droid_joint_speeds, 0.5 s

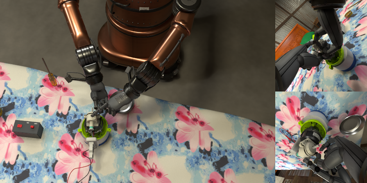R joints 13 94 52 46 96 -23 23, 753 20 174, 92 38 -11, -21 22 -95, 3, tips 15 28 91, 15 51 92, 6 37 62, -8 34 55. L joints 23 97 72 39 -70 32 -40, 731 61 159, 22 -17 -96, -71 64 -28, 5, tips 19 -60 89, 22 -121 81, 4 -34 54, -8 -32 49. Torso joints 11. Camera 1172 264 1273, -44 -11 -89, -25 97 1

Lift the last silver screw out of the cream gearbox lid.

[0.05, 0.08, 0.20, -0.07, 0.19, -0.05, -0.27, 0.96, 0.000, 0.000, 0.000, 0.000, 0.000, 0.000, 0.000, 0.000, 0.000, 0.000, 0.000, 0.000, 0.00, 0.00, 0.00, 0.00, 0.00, 0.00, 0.00, 0.96, 0.000, 0.000, 0.000, -0.001, 0.002, 0.002, 0.000, 0.000, 0.000, 0.000, 0.000, 0.000, 0.000]
